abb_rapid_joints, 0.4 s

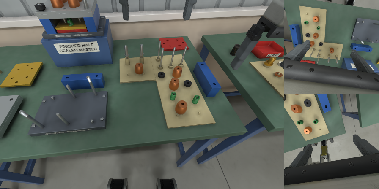R joints 128 66 -108 117 -69 98 50, 361 -280 222, 0 0 -100, 0 -100 0, 110. L joints 126 6 -97 77 -54 96 -110, 402 -28 315, 0 0 -100, 0 100 0, 110. Torso joints 379. Base. Head 0 52. Camera 115 0 417, 62 0 -79, 0 -100 0
T_ROB_R: MoveAbsJ [127.6,65.9,-108.3,117.0,-69.4,97.7,50.1], vmax, fine, tool0;
T_ROB_R: g_MoveTo 110.0;
T_ROB_L: MoveAbsJ [126.4,6.2,-96.5,76.7,-54.2,96.3,-109.6], vmax, fine, tool0;
T_ROB_L: g_MoveTo 110.0;
Set_torso [379.0];
Set_base [0.0,0.0,0.0];
Set_head [0.1,51.9];

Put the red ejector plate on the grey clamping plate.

T_ROB_R: MoveAbsJ [127.8,66.1,-108.2,117.4,-69.3,97.8,50.4], vmax, fine, tool0;
T_ROB_L: MoveAbsJ [126.6,6.3,-96.4,76.8,-54.2,96.3,-109.5], vmax, fine, tool0;
Set_base [100.1,5.4,6.2];
